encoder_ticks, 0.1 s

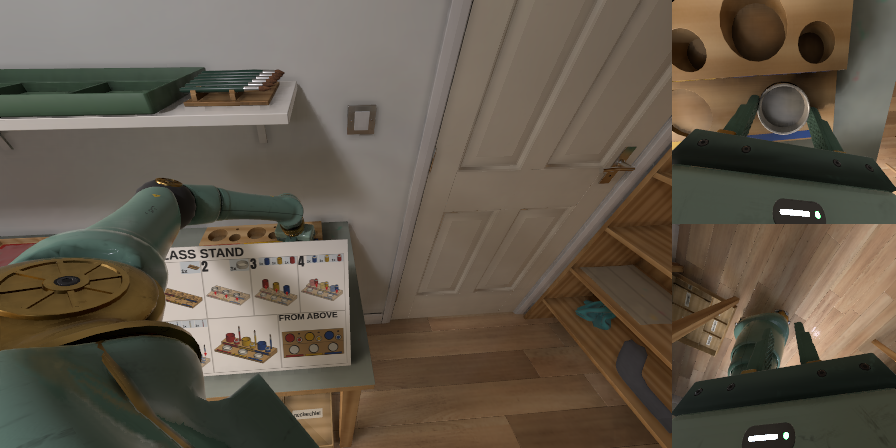R joints 40 59 -49 127 102 -119 97, 361 -271 143, 5 0 -100, 0 -100 0, 30. L joints 64 65 -88 71 90 -57 58, 485 540 35, 22 13 -97, 50 -87 0, 67. Torso joints 380. Base. Head 41 39. Camera 116 57 628, 58 51 -63, 66 -75 0
2507,2716,1489,3498,3210,695,3151,30,2775,2790,1044,2854,3071,1394,2712,67,380,0,0,2048,2519,2493

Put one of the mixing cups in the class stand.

2507,2716,1489,3498,3210,695,3151,30,2781,2795,1046,2862,3074,1385,2716,57,380,0,0,2048,2518,2493
